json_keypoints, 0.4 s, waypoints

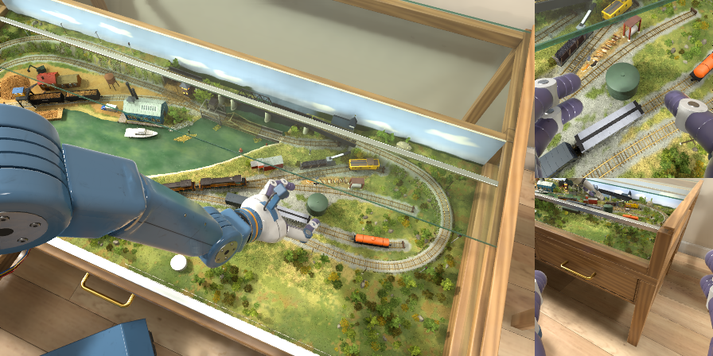R 619 -341 168, 32 92 -22, 94 -30 14, 126, tips 0 -75 146, 12 74 147, -12 74 147. L 706 267 84, 75 20 -62, 25 -97 -2, 69, tips 0 43 146, 12 -43 147, -12 -43 147. Camera 539 4 796, 17 43 -89, 93 -38 -1
{"right": {"points": [579.9, -451.3, 194.3, 549.9, -319.2, 157.1, 687.7, -362.6, 178.2], "thumb": [0.0, -74.9, 145.6], "index": [11.5, 73.6, 146.7], "middle": [-11.5, 73.6, 146.7]}, "left": {"points": [615.6, 242.6, 158.5, 717.1, 224.2, 82.8, 695.2, 310.0, 84.5], "thumb": [0.0, 42.8, 145.8], "index": [11.5, -42.8, 146.7], "middle": [-11.5, -42.8, 146.7]}}

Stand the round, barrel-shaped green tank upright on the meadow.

{"right": {"points": [579.9, -451.3, 194.2, 549.8, -319.3, 157.0, 687.7, -362.7, 178.1]}, "left": {"points": [616.4, 242.7, 155.1, 718.3, 232.4, 82.8, 699.6, 302.5, 82.8], "thumb": [0.0, 36.9, 145.8], "index": [11.5, -36.4, 146.7], "middle": [-11.5, -36.4, 146.7]}}
